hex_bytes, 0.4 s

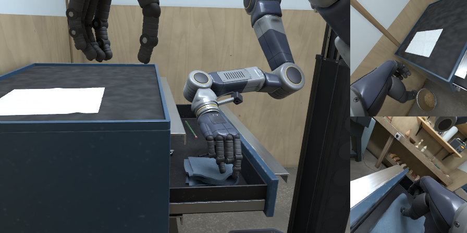R 131 327 609, 10 95 -30, 29 -32 -90, 28, tips 15 17 124, 15 76 125, 6 43 74, -10 41 66, -22 39 59. L -67 40 393, 1 100 0, 92 -1 -40, 45, tips 15 -17 124, 21 -76 126, 4 -76 125, -12 -77 122, -28 -79 109. Camera 373, 1 31 95, 100 -2 0

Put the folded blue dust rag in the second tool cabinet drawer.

7F083B71A83C7FD80EB46800800800800800800800800800800800800800800800800800800800800800885800800800800800800800800800800800800800800800
